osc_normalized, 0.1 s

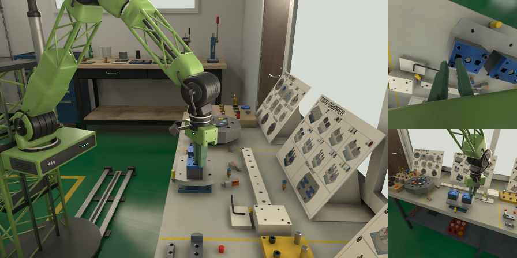R 867 -108 107, 0 0 -100, -79 61 0, 16. Camera 1154 -875 535, -35 87 -35, 93 37 0

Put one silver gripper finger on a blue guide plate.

[0.000, 0.000, 0.037, 0.000, 0.000, 0.015, 0.68]
